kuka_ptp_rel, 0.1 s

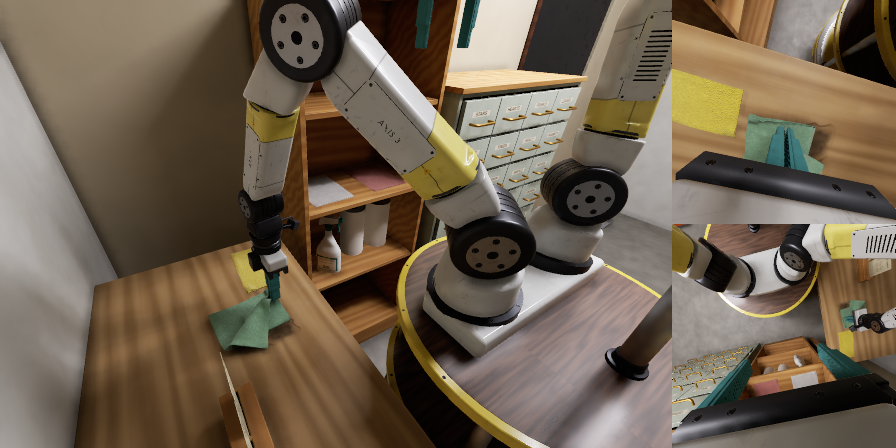R joints -39 1 6 80 -7 106 43, 355 30 1358, 0 0 -100, 0 100 0, 110. L joints 49 32 11 122 -33 24 83, 409 429 806, -1 0 -100, -100 -5 1, 4. Camera -147 581 1363, 73 -44 -53, -51 -86 1

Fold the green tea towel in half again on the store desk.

L: PTP_REL {A1 -0.91, A2 1.57, A3 -0.74, A4 -1.02, A5 -0.31, A6 -0.59, A7 0.59}
